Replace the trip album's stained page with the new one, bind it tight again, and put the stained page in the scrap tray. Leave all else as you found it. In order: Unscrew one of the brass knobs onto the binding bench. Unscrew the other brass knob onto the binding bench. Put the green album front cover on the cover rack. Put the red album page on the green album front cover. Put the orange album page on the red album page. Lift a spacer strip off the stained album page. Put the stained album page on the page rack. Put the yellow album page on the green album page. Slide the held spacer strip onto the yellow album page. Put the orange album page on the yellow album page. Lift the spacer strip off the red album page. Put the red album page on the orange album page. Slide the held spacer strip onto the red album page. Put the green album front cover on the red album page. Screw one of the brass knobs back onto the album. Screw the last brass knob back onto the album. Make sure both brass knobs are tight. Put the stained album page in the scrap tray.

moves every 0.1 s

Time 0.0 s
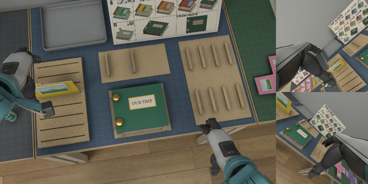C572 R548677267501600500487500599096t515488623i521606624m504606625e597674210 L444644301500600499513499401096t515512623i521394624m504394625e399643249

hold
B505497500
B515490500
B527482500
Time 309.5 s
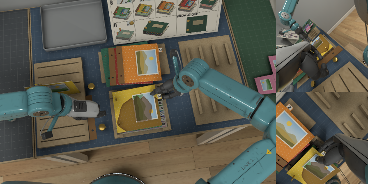C572 R518729320421560488559580509015t515531625i521561625m504562626e591663272 L462723298500600501401500487008t518470607i518438609m506456565e370662277

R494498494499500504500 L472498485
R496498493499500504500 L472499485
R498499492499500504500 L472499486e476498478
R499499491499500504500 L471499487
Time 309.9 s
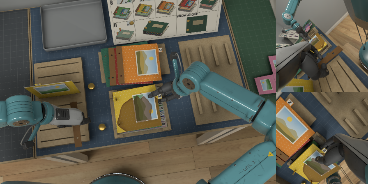C572 R516728317418555488555583508015t515531625i521561625m504562626e592664270 L449722292500600501401500486008t518470607i518438609m506456565e358662268

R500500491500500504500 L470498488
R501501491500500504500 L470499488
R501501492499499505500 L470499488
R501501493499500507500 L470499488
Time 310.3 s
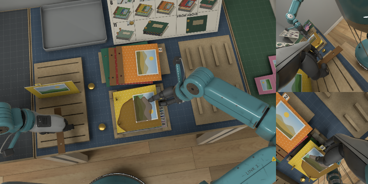C572 R516728314414550487549587507015t515531625i521561625m504562626e594665267 L437722287500600501401500486008t518470607i518438609m506456565e348663256

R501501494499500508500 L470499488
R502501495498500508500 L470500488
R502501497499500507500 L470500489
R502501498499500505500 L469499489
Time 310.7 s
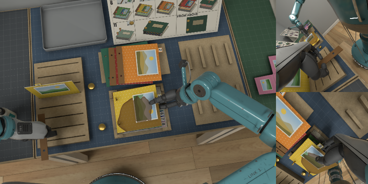C572 R517728312409540486539592506015t515531625i521561625m504562626e597667263 L424722282500600501401500486008t518470607i518438609m506456565e340665242

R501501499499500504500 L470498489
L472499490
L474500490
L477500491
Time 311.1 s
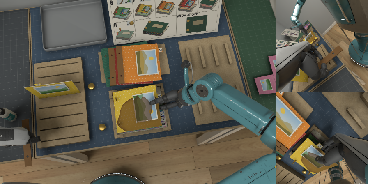C572 R517729311408536486536593505015t515531625i521561625m504562626e597668262 L411721278500600501401500486008t518470607i518438609m506456565e335667228

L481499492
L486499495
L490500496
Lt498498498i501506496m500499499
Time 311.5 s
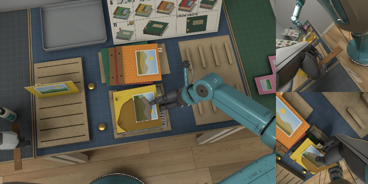C572 R517729311408536486536593505015t515531625i521561625m504562626e597668262 L405721275500600501401500486008t518470607i518438609m506456565e334668221

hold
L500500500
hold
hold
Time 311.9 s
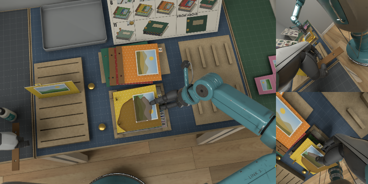C572 R517729311408536486536593505015t515531625i521561625m504562626e597668262 L405721275500600501401500486008t516471607i518438608m506455564e334668220

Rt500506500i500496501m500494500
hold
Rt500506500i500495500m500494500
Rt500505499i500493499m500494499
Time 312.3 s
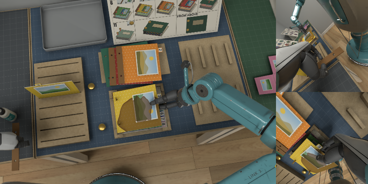C572 R517729311408536486536593505005t515537625i521557626m504557626e597668262 L405721275500600501401500486008t516471607i518438608m506455564e334668220

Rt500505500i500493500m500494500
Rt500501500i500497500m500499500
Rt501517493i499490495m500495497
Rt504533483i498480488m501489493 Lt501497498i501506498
